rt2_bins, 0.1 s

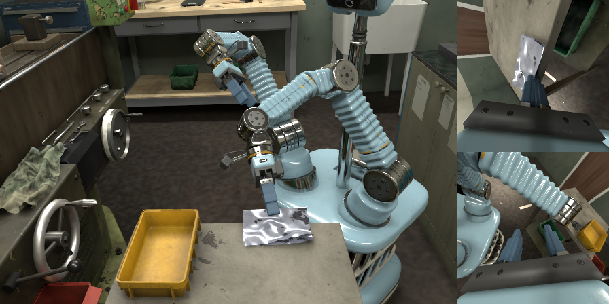R 343 -109 948, 10 83 -55, 83 24 51, 46. L 522 156 802, 40 68 -61, -42 -45 -78, 2. Camera 1044 634 1372, -55 -66 -50, -75 66 -5

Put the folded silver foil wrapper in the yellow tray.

0 128 128 128 128 128 128 130 129 127 142 128 129 120 255
